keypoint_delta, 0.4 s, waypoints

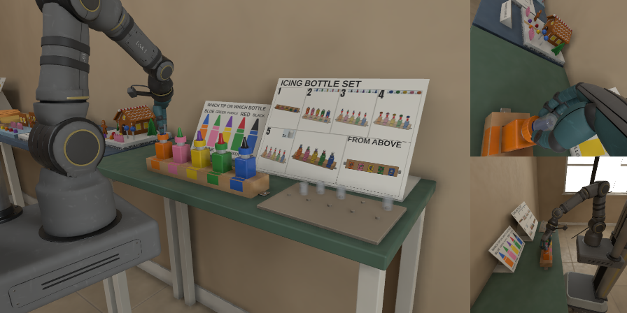R -232 199 1027, 0 100 0, -16 0 99, 19, tips 13 23 104, 20 54 105, 5 55 105. Base. Camera 329, -1 28 96, 100 4 0

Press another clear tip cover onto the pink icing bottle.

R524464484505500480495501521t500490500i500511500m500510500 B500500500
